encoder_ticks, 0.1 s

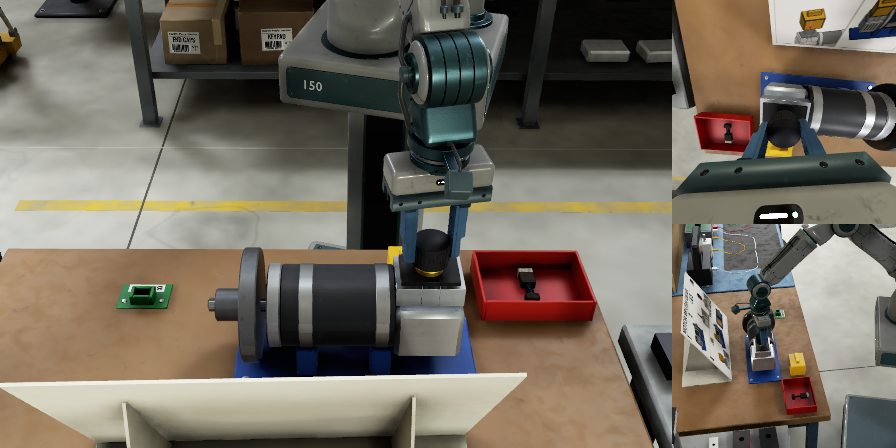R joints -14 43 12 87 -11 51 3, 596 216 174, 0 0 -100, 45 -89 0, 42. Torso joints 570. Camera 1317 315 741, -77 -23 -60, -29 96 0
1893,2541,2190,3042,1925,2624,2079,42,570

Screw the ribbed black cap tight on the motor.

1836,2537,2106,3036,1999,2621,2362,32,570
